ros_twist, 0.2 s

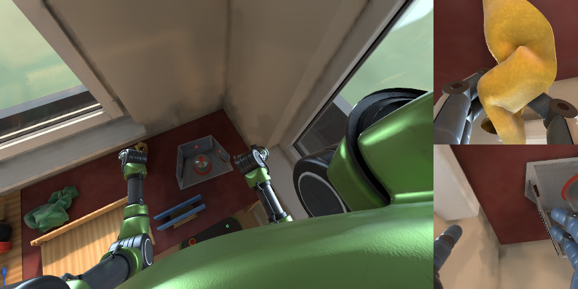R 366 -293 171, 45 0 -89, 2 100 1, 104, tips 0 -61 145, 12 60 147, -12 60 147. L 601 186 83, 40 -19 -90, 44 90 0, 1, tips 0 12 146, 12 -6 147, -12 -7 148. Base. Camera 91 -24 967, 42 -18 -89, -38 -92 0

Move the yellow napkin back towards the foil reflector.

right_twist: {linear: {x: 0.000, y: 0.000, z: 0.000}, angular: {x: 0.00, y: 0.00, z: 0.00}}
right_gripper: {position: 0.105}
right_thumb: {thumb_x: 0.000, thumb_y: 0.000, thumb_z: 0.000}
right_index: {index_x: 0.000, index_y: 0.000, index_z: 0.000}
right_middle: {middle_x: 0.000, middle_y: 0.000, middle_z: 0.000}
left_twist: {linear: {x: -0.008, y: -0.182, z: -0.009}, angular: {x: 0.00, y: 0.00, z: 0.00}}
left_gripper: {position: 0.000}
left_thumb: {thumb_x: 0.000, thumb_y: 0.000, thumb_z: 0.000}
left_index: {index_x: 0.000, index_y: 0.000, index_z: 0.000}
left_middle: {middle_x: 0.000, middle_y: 0.000, middle_z: 0.000}
cmd_vel: {linear: {x: 0.000, y: 0.000}, angular: {z: 0.00}}
